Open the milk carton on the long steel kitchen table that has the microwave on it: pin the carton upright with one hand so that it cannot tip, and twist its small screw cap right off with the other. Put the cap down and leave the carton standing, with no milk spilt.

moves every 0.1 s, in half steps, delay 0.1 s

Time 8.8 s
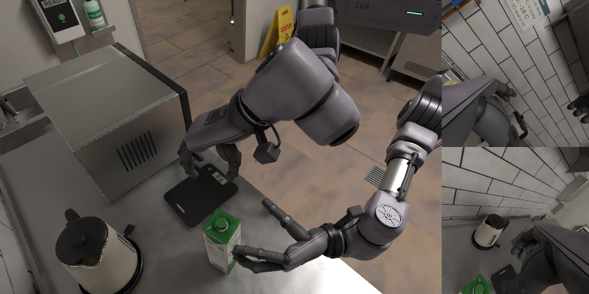C549 R492598321500600500403500524046t515516624i523578626m505578625r486578622l465579609e546577386 L511628309415492551551500586096t515512623i526395624m505394625r484394622l460398603e613613369

R500540500e500542500 L500540500e500542500
R500544500e500544500 L500542500e500542500
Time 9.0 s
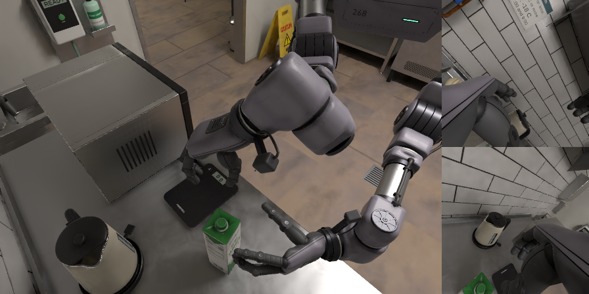C549 R492604321500600500403500524046t515516624i523578626m505578625r486578622l465579609e546584386 L511633309415492551551500586096t515512623i526395624m505394625r484394622l460398603e613620369

R500542500e500542500 L500542500e500542500
R500544500e500544500 L500544500e500544500
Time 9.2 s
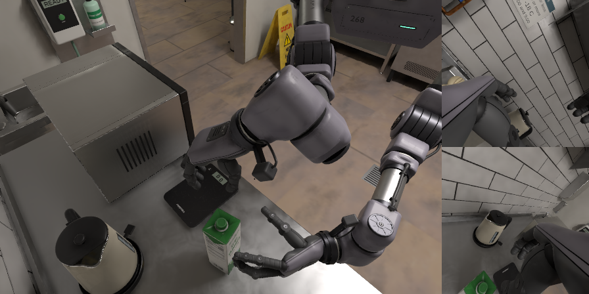C549 R492607321500600500403500524046t515516624i523578626m505578625r486578622l465579609e546586386 L511637309415492551552500586096t515512623i526395624m505394625r484394622l460398603e613622369

R500538500e500540500 L500540500e500542500
R500542500e500542500 L500542500e500542500
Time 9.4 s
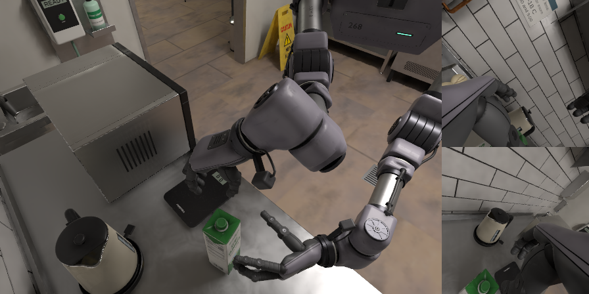C549 R492613321500600500403500524046t515516624i523578626m505578625r486578622l465579609e546592386 L511642309415492551551500586096t515512623i526395624m505394625r484394622l460398603e613629369

R500542500e500542500 L500542500e500542500
R500544500e500544500 L500542500e500542500
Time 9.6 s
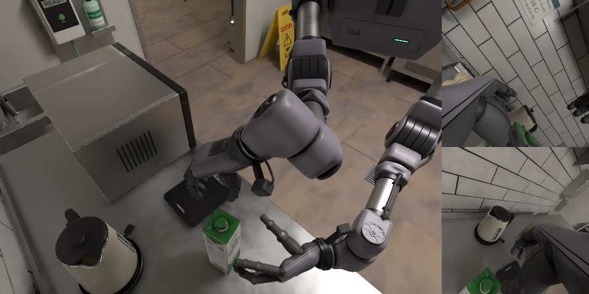C549 R492616321500600500403500524046t515516624i523578626m505578625r486578622l465579609e546594386 L511645309415492551551500586096t515512623i526395624m505394625r484394622l460398603e613631369

R500540500e500542500 L500540500e500542500
R500540500e500540500 L500540500e500540500
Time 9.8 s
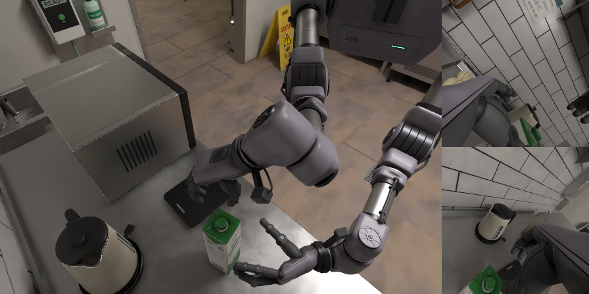C549 R492622321500600500403500524046t515516624i523578626m505578625r486578622l465579609e546601386 L511651309415492551551500586096t515512623i526395624m505394625r484394622l460398603e613637369

R500540500e500542500 L498542500e500542500
R500542500e500542500 L500542500e500544500
